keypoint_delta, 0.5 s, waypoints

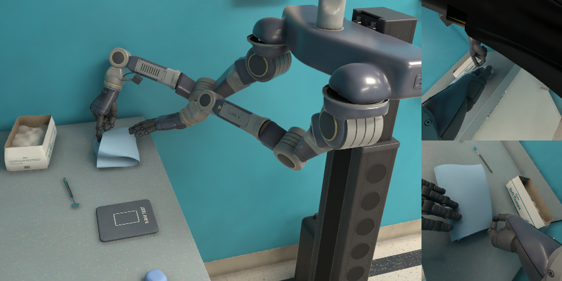R -326 683 1380, 11 99 13, -63 17 -76, 0, tips 33 78 94, 29 109 121, 5 40 64, -10 38 59, -22 38 55. L -152 701 1312, -27 96 6, 94 28 -19, 30, tips 56 -104 74, 27 -144 97, 5 -153 102, -18 -145 98, -39 -121 88. Camera 1584, 1 46 89, 100 -1 0

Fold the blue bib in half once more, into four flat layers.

R499501500501500500501500500t500499500i499500500m500500500r500500500l500500500 L481533508496499499503502493t500500500i500500499m500500500r500500500l499498497
